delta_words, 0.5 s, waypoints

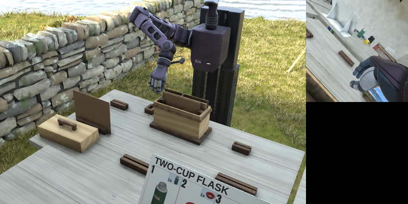R 37 653 1266, -3 100 -8, -45 -8 -89, 14, tips 12 26 104, 18 52 105, 4 52 105, -10 52 102, -23 54 91. Base. Camera 893, 0 49 87, 100 -1 0

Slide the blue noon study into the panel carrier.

R left 9 up 2 near 2 tipaway 0 open 1t500500500i500500500m499500500r500501500l501500500 B500500500
